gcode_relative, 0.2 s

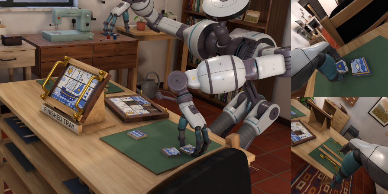R 560 -430 294, 0 0 -100, 98 21 0, 119, tips 21 -14 152, 30 130 154, 6 130 155. L 730 519 32, 0 0 -100, 19 -98 0, 54, tips 22 -20 153, 30 -94 155, 5 -94 155. Base. Camera 1640 1587 693, -51 -79 -32, -85 52 8

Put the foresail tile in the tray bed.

T2 G91 G1 X0.0 Y0.0 Z2.8 A0.0 B0.0 C0.0 S38.9
